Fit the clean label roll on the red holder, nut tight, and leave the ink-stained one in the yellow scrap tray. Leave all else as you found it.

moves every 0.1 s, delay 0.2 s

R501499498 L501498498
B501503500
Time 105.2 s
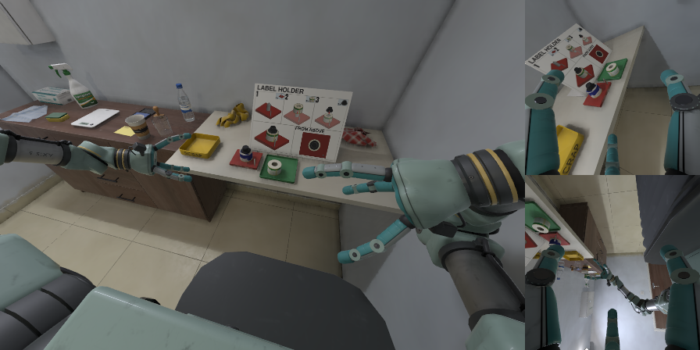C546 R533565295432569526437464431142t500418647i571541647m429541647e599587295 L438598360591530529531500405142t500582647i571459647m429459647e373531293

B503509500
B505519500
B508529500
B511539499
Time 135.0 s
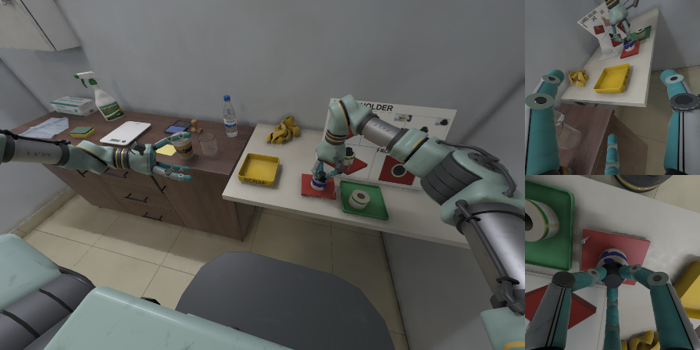C546 R556618365500600500405500532022t500482645i517509645m483510646e593560304 L438598360591530529531499405142t500582647i571459647m429459647e373531292

R500493498501424500500
R500494498501424500500
R500493499500424500500
R500493499500425500500
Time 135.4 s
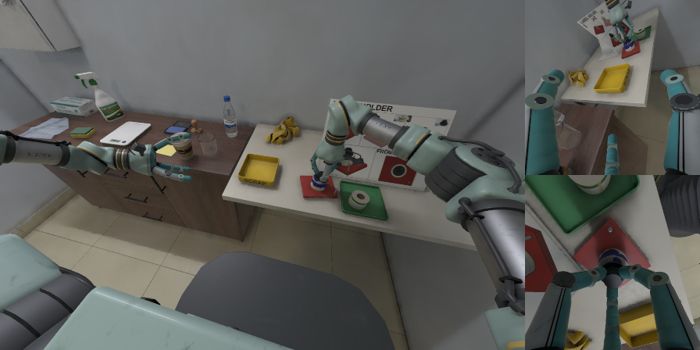C546 R556619365500600500412500452022t500482645i517509645m482510646e593558304 L438598360591530529531499405142t500582647i571459647m429459647e373531292

R500494499500425500500
R500494498500425500500
R500494498500424500500
R500494498500424501500
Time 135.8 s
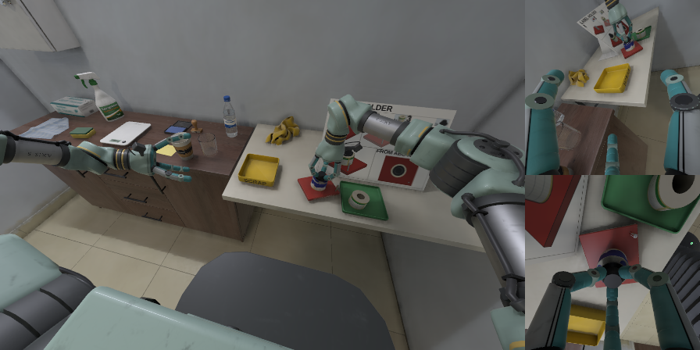C546 R556618365500600500475500403022t500482645i517509645m482510646e593554304 L438598360591530529531499405142t500582647i571459647m429459647e373531292

R500494498500424501500
R500494498501425501500
R500493498501425500500
R500494498501425500500
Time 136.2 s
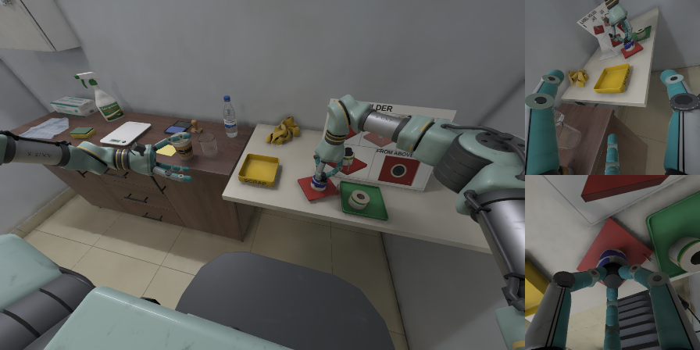C546 R556618365500600500555500416022t500482645i517509645m482510646e592550304 L438598360591530529531499405142t500582647i571459647m429459647e373531292

R500494498500425500500
R500494498500424500500e495494501
R500494498500424500500e495495501
R500494497501424500500e497496501
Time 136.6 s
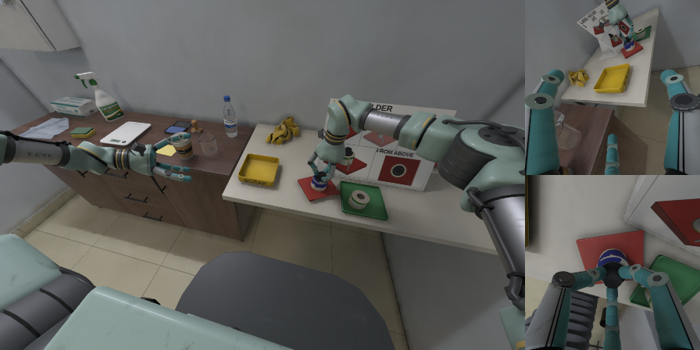C546 R556618365500600500598500483022t500482645i517509645m482510646e592548304 L438598360591530529531499405142t500582647i571459647m429459647e373531292

R501494497501425500500
R501493497500425500500
R501493498500425500500
R501493498500428500500t500512494i482491490m520489488
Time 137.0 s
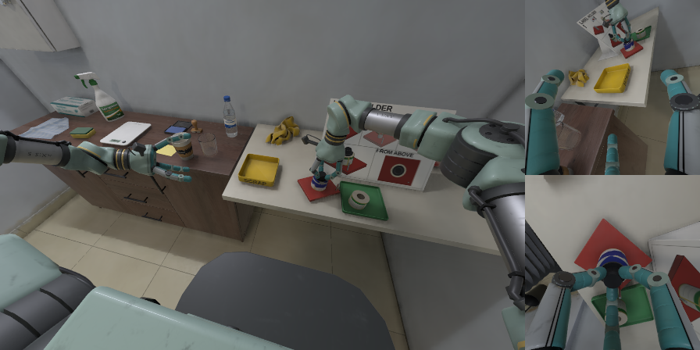C546 R556618365500600500580500560022t500482645i516509645m482510646e592547304 L438598360591530529531499405142t500582647i571459647m429459647e373531292

R500494498501446500500t500504498i494497497m507496497
R500494498501472500500t500499500i501500500m499500500
R500494498500510500500t500498500i502501500m499501500
R501495498500541500500t500497500i503501500m499502499
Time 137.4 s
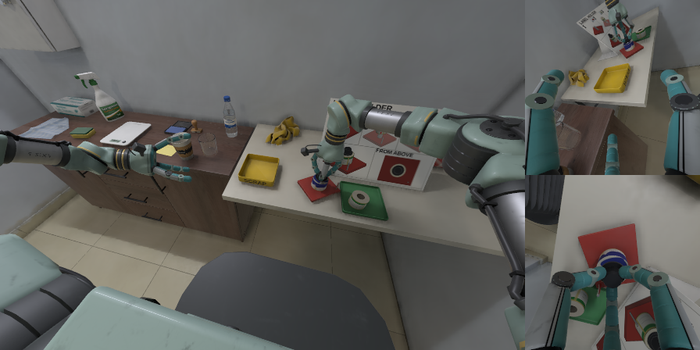C546 R556618365500600500528500596025t500480645i517510646m480510647e591545304 L438598360591530529531499405142t500582647i571459647m429459647e373531292

R501500498499562500500t500496500i504502500m498502499
R502502498499572500500t500491501i508505501m492505500
R502501498499575500500t500492501i508505500m493504500
R501500498500575500500t500493501
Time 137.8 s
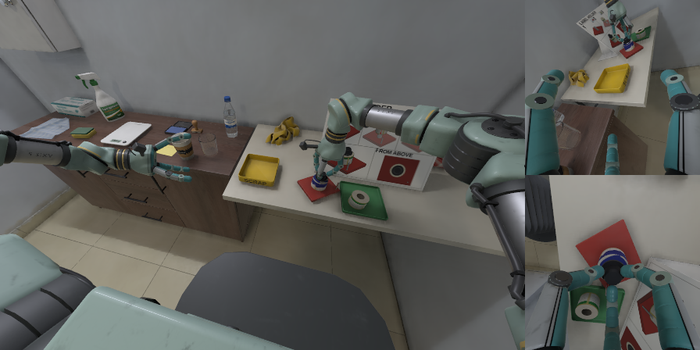C546 R556617366500600500572500569034t500475645i521512646m477512646e591545305 L438598360591530529531499405142t500582647i571459647m429459647e373532293

R501499498500575500500i503502500e499511502
R501499498500575500500
R501499498500576500500m500501500
R501499498500576500500
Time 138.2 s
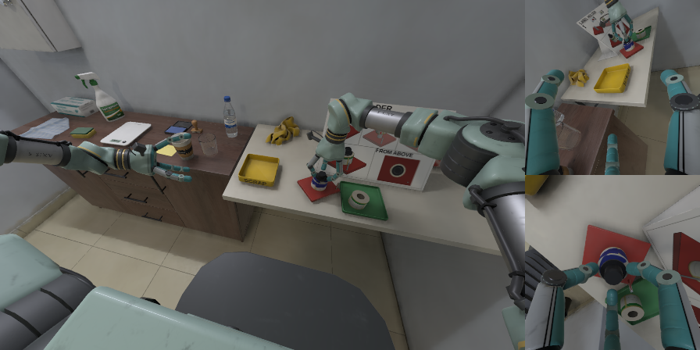C546 R556617365500600500600500495047t500469646i527516646m472515646e592548305 L438598360591530529531499405142t500582647i571459647m429459647e373532292

R501499498500576500500
R500498498500575500500
R501498498500575500500
R500499499500575500500
